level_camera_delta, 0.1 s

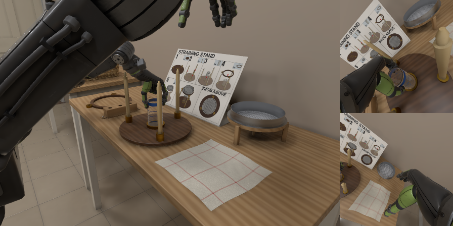R 75 0 561, 0 100 0, 82 0 58, 96, tips 15 -12 123, 21 106 124, 4 106 125, -13 107 122, -28 104 102. L -60 285 805, 0 100 1, -84 0 -54, 51, tips 16 -13 124, 24 -79 125, 6 -79 125, -10 -43 56, -22 -42 51. Base. Camera 395, 0 38 93, 100 1 0

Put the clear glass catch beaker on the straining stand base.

R500500500500500500500 L500500500500500500499t500501500i500499500m500500500r500500500l501500500
